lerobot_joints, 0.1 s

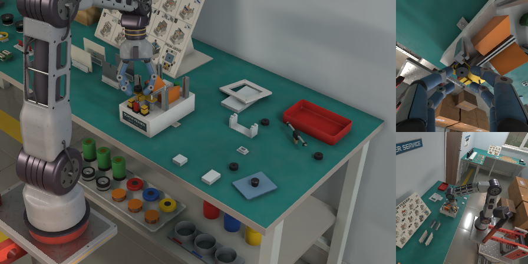R joints -13 5 114 -8 75 62, 683 50 119, -18 -18 -97, 70 -71 0, 31, tips 18 -24 146, 18 24 147, -18 23 146, -18 -23 146. Torso joints 156. Base. Camera -389 -1053 1100, 62 51 -59, 64 -76 2
{"j1.pos": -13.1, "j2.pos": 4.7, "j3.pos": 113.7, "j4.pos": -8.2, "j5.pos": 74.6, "j6.pos": 61.7, "grip.pos": 25, "thumb_x.pos": 18.1, "thumb_y.pos": -23.9, "thumb_z.pos": 146.2, "index_x.pos": 18.4, "index_y.pos": 23.6, "index_z.pos": 146.6, "middle_x.pos": -18.4, "middle_y.pos": 22.8, "middle_z.pos": 146.4, "ring_x.pos": -18.4, "ring_y.pos": -22.9, "ring_z.pos": 146.2, "t1.pos": 155.5, "forward.pos": 0.0, "left.pos": 0.0, "turn_left.pos": 0.0}

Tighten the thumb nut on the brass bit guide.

{"j1.pos": -14.0, "j2.pos": 4.0, "j3.pos": 114.5, "j4.pos": -10.3, "j5.pos": 73.2, "j6.pos": 53.4, "grip.pos": 25, "thumb_x.pos": 18.1, "thumb_y.pos": -23.9, "thumb_z.pos": 146.2, "index_x.pos": 18.4, "index_y.pos": 23.5, "index_z.pos": 146.6, "middle_x.pos": -18.4, "middle_y.pos": 23.2, "middle_z.pos": 146.5, "ring_x.pos": -18.4, "ring_y.pos": -22.6, "ring_z.pos": 146.3, "t1.pos": 155.5, "forward.pos": 0.0, "left.pos": -0.1, "turn_left.pos": 0.0}
